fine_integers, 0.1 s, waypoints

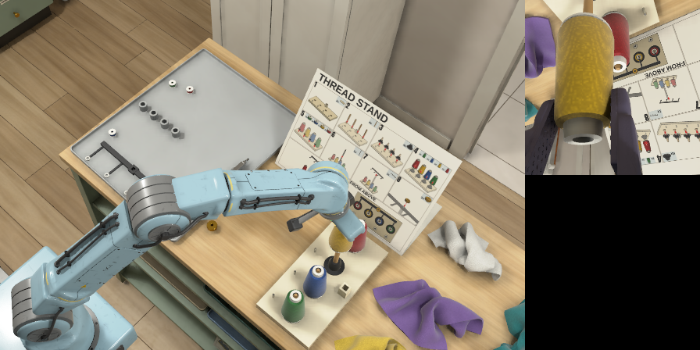R 616 -341 235, 30 -8 -95, 25 97 0, 43. Base. Camera -21 -639 1464, 42 34 -84, 66 -75 2
61554,-34117,23484,3603,28068,-585,4253,0,0,0

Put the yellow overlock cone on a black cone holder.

61543,-34189,22863,3568,28066,-610,3308,0,-42,0
